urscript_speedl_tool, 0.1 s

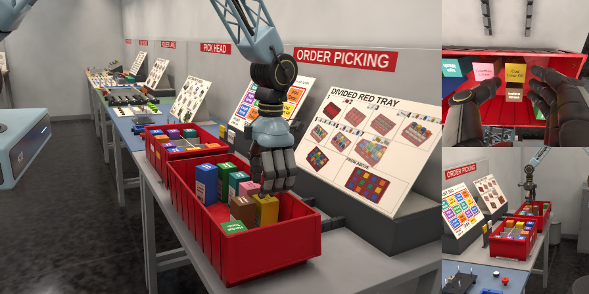R 121 339 752, 0 100 1, 39 1 -92, 55, tips 0 -40 176, 30 38 178, 0 38 179, -30 38 178. Base. Camera 508, 1 31 95, 100 -2 0

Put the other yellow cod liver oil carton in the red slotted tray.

speedl(in_tool([-0.006, 0.011, 0.071, 0.00, 0.00, 0.00]), a=5)
rq_move(162)
set_thumb([0.000, 0.000, 0.000])
set_index([0.000, 0.000, 0.000])
set_middle([0.000, 0.000, 0.000])
set_ring([0.000, 0.000, 0.000])
set_base([0.000, 0.000, 0.00])
